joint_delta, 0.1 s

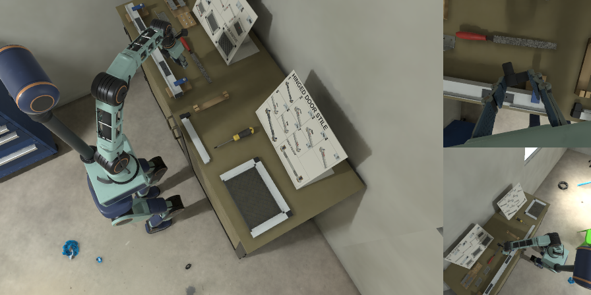R joints -23 19 16 89 -9 60 18, 485 314 123, 20 10 -98, 41 -91 -1, 50. Torso joints 304. Base. Camera 236 -599 1355, 16 33 -93, 88 -47 -1

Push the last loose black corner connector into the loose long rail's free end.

R566440506569537485371490 B500500500
